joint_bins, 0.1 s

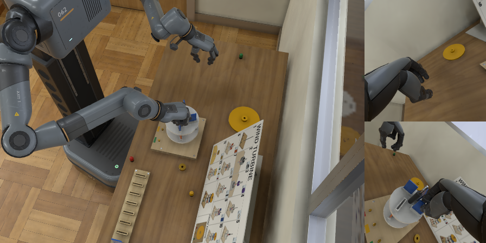R joints 38 55 -63 120 37 -44 27, 514 -35 182, 9 7 -99, 63 77 11, 0, tips 17 41 123, 24 54 125, 6 52 124, -14 43 56. L joints -13 40 -28 132 -8 -83 68, 433 261 155, 3 1 -100, -89 -46 -3, 28, tips 16 -24 124, 26 -69 124, 6 -69 124, -13 -40 66. Torso joints 756. Base. Camera 904 -566 1337, -29 40 -87, 84 55 -2

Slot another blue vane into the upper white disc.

145 130 120 119 174 136 82 0 128 128 128 128 128 128 128 128 128 128 128 128 128 128 128 128 128 128 128 76 128 128 128 128 128 128 128 128 128 128 128 128 128 128 128 128
